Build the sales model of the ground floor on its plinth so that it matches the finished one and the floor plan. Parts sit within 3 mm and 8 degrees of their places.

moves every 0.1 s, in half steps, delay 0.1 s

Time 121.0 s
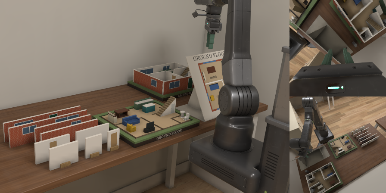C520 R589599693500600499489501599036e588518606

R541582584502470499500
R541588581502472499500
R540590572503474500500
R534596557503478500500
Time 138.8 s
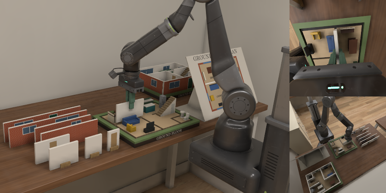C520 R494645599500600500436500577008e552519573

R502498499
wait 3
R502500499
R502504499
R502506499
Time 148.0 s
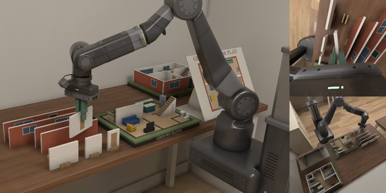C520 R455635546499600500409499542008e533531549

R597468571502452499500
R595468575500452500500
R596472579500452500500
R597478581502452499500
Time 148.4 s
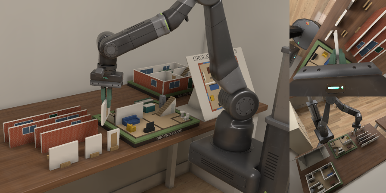C520 R475628562499600500400499508008e551520558

R596482576502450499500
R597484573502450499500
R597488573502450499500
R598492575502452499500
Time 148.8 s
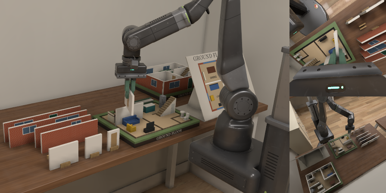C520 R496625578499600500404499471008e568513564

R593496571502454499500
R585500564500458500500
R562512549500468497500
R540528533500480497500
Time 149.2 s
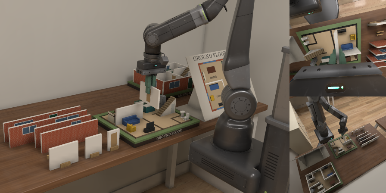C520 R515625592499600500419499442008e584511567

R518556519502490499500
R507574510500496500500
R501574504500498500500
R500558503
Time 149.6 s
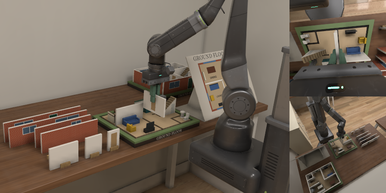C520 R518637596500600500423500436008e578511569

R500536500
R500518500
R499508498
R500506500
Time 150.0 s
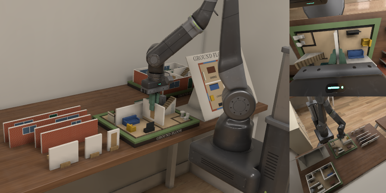C520 R518644596500600500423500436008e570513570

hold
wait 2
R500500500
R497500500
R496502501
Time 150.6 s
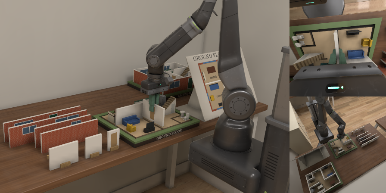C520 R518645596500600500423500436008e568513571

R498504501
R501506502
R502506499
R502508499
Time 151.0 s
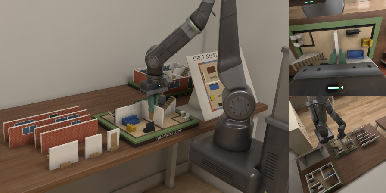C520 R517646596500600500423500436008e567514571

R502508499
R502508499
R503508500
R501506502
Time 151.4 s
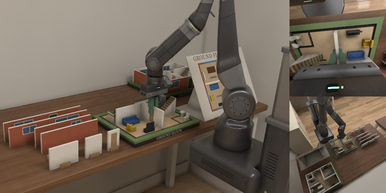C520 R517648596500600500423500436008e565514571

R501502502
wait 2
R502500499500500500514
R502500499500500500508
hold
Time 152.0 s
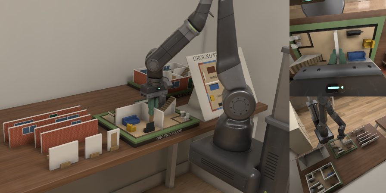C520 R517649596500600500423500436008e564515571

R501500502
hold
hold
hold
hold
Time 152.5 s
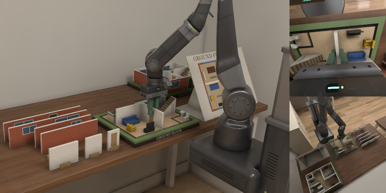C520 R517649596500600500423500436016e564515571

R500476500
R500454500
R498436497500502500500
R493432490500506500500
R480444475500514500500
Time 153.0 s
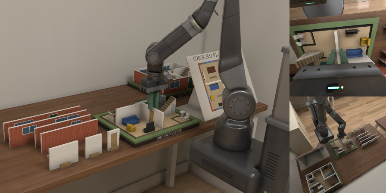C520 R517639595500600500422500437016e575512569

R465464458500522500508
R443476438500534500500
R426482420500544500500
R417488412500550500500
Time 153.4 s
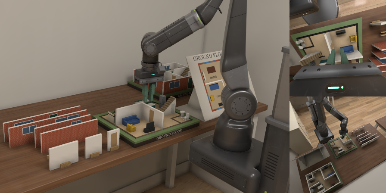C520 R509632587500600500413500450023e576512567

R415494408498550501500
R416500410498550501500
R417504412498552501500
R416504413498552501500
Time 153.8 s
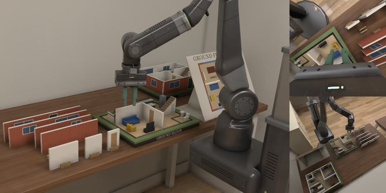C520 R491630568500600501401500485024e564515562

R414504414498550501500
R415508416498550501500
R413512417498550501500
R412516418498550501500
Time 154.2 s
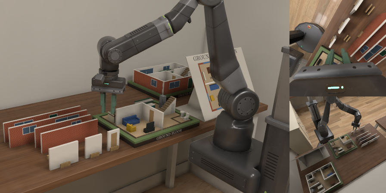C520 R473631549500600501403500523024e549521553

R412520418498550501500
R419522418498550501500
R427524419500548503500
R438526424500542503500
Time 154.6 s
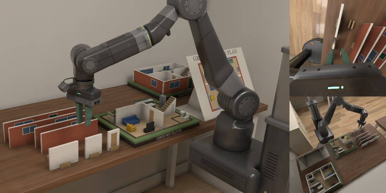C520 R454636531500600501418500557024e534532543

R448524434498534501500
R464522457498522501500
R482520478500512500500
R495512493
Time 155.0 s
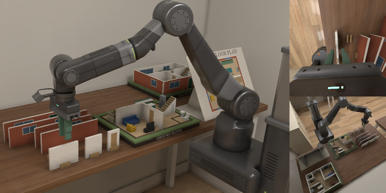C520 R442641517500600501434499576024e524542535

R500502497498502501500
hold
hold
R501512502
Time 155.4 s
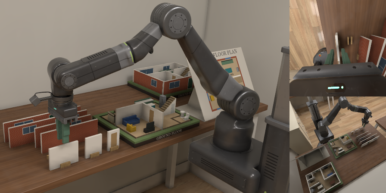C520 R442643516500600500437500577024e523543534

R502524503
R502534503500498500500
R501536502
R501530502
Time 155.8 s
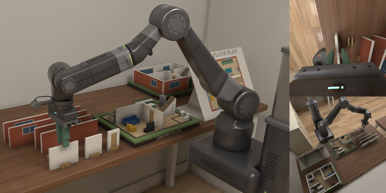C520 R442648516500600500436500577024e521546534

R503518500
hold
hold
R501498502500500500477
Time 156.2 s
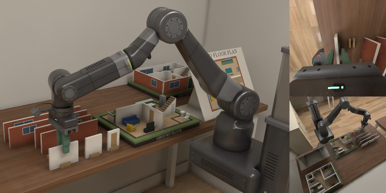C520 R442652516500600500436500577024e520547533

hold
R501500502
hold
hold
hold
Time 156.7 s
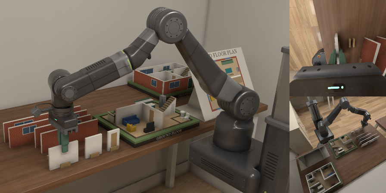C520 R442652516500600500436500577007e520547533

hold
hold
R503478500
R504454502
R509426509
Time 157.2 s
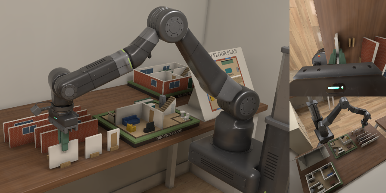C520 R442649516500600500436500577007e521546534

R513412515
R521420522
R529440531
R546460553
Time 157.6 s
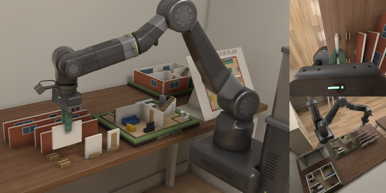C520 R445633520500600500436500577007e528538537

R560474577
R575484594
R580490598
R580494598
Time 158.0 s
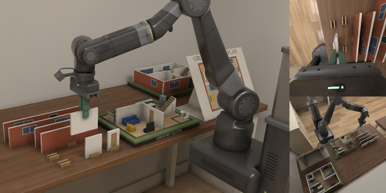C520 R458628537500600500436500577007e538528546

R577496597
R576494596
R576490596
R576486596
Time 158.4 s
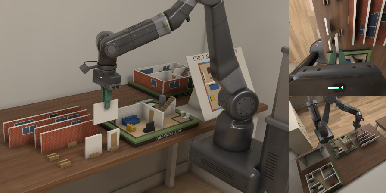C520 R477627560500600500436500577007e555518558

R576484596
R573490595
R572494594
R574494592
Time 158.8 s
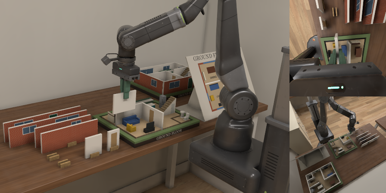C520 R490625578500600500436500577007e565514564

R575494591
R578494595
R578492599
R577490600
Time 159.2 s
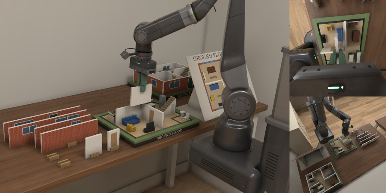C520 R507624597500600500436500577007e575512569

R573490598
R570492598
R564496592
R548508571
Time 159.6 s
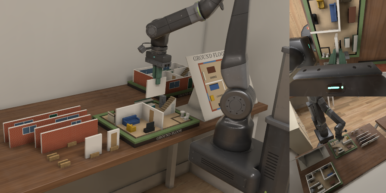C520 R522622618499600500436500577007e582511572

R533524546
R516552523
R504574509
R501574502
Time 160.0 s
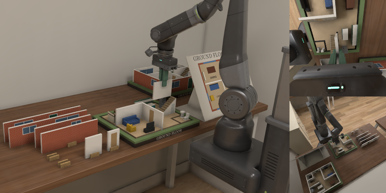C520 R528630627500600500436500577007e579512576

R501558502
R500538500
R500522500
R499512498
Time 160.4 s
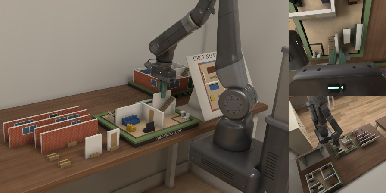C520 R528642627500600500436500577007e570514581

R500508497
hold
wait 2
R501500502
R501504502501502502500
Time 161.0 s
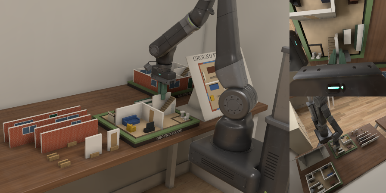C520 R528643627500600500436500577007e569514582

R503508500
R502510499
R502512499
R500510500
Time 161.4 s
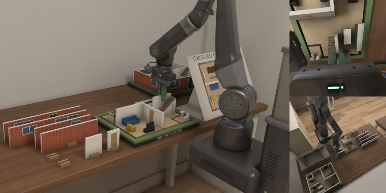C520 R528645627499600501436499577007e568515583

R501510502
R501512502
R501512502
hold
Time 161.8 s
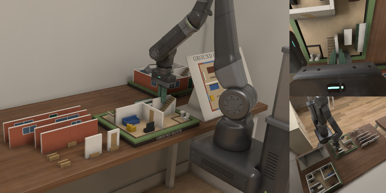C520 R528647627500600500436499577007e566516584

hold
R500500500500500500500
hold
hold
hold
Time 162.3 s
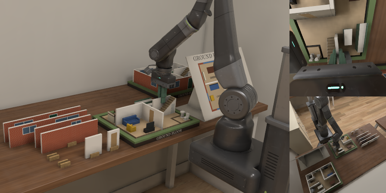C520 R528647627500600500436500577007e565516584

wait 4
R500500500500500500514
R503500500500500500509
R504502502
hold
hold
hold
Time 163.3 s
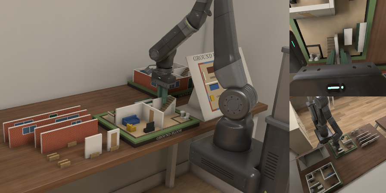C520 R529648627500600500436500577016e565516585

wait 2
R502480499
R500458497
R496446491
R484446482500500500508
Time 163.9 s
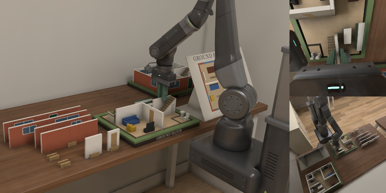C520 R529644627500600500436500577016e569514582

R469458463
R455472441
R442484419
R434490405
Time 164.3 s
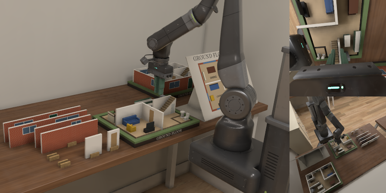C520 R521634617500600501436499577024e574512575

R432492398
R432492398
R432496398
R432502398
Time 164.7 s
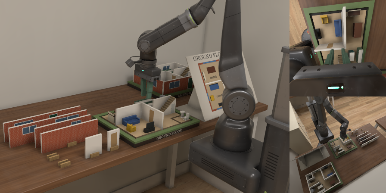C520 R508633599500600501436499577024e571513570

R429510401
R429516404
R432516401
R434512397
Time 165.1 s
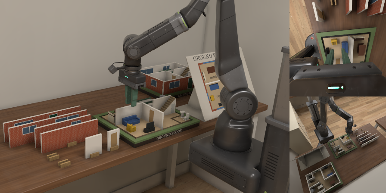C520 R493634577501600501436499577024e562515564

R437512398
R437516402
R437518405
R438520409
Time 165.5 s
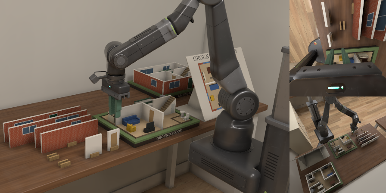C520 R479637556501600501436499577024e550520556

R444520422
R453520435
R469516456
R484510474
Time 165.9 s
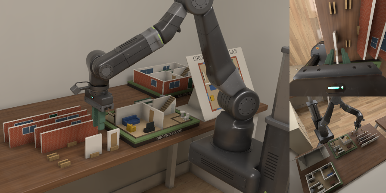C520 R467641538500600501436500577024e540527547

R495504489
hold
hold
hold
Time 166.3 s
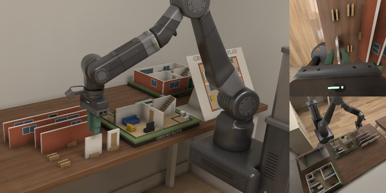C520 R464643535500600501436500577024e538529545

R501512502
R500528500
R499542498
R499546498
R499536498
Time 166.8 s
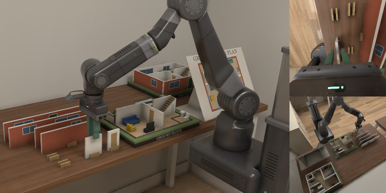C520 R464648535500600501436500577024e535531544

R500520500
R500508500
hold
hold
